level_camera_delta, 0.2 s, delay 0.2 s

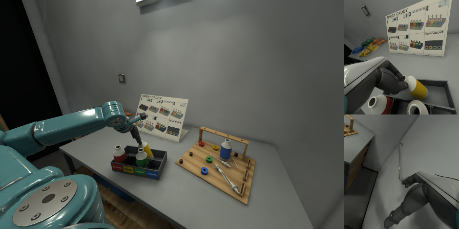R 405 140 -315, 0 100 0, 82 0 57, 96, tips 15 -12 123, 21 106 124, 4 106 125. L -158 324 484, 33 94 7, 37 -6 -93, 0, tips 16 -39 124, 17 -51 125, 6 -45 63. Base. Head 55 21. Camera 452, 0 35 94, 100 0 0

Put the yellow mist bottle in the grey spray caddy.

R500500500t500500500i500500500m500500500 L502497500507531512500t503485495i502514494m500501501 B500500500 E499500
